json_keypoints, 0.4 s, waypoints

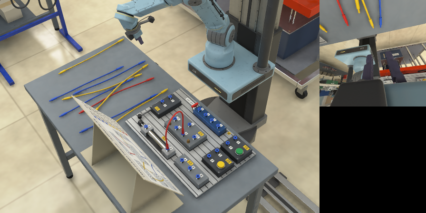R 414 -171 176, -31 0 -95, 0 -100 0, 28. Base. Camera 1206 1144 1398, -37 -56 -74, -80 60 -5
{"arm": {"points": [451.9, -171.1, 289.8, 414.4, -147.0, 175.9, 414.5, -194.6, 175.7]}, "base": [0.0, 0.0, 0.000]}

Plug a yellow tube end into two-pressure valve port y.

{"arm": {"points": [463.9, -311.1, 255.7, 399.8, -289.0, 153.9, 400.9, -336.6, 154.0]}}
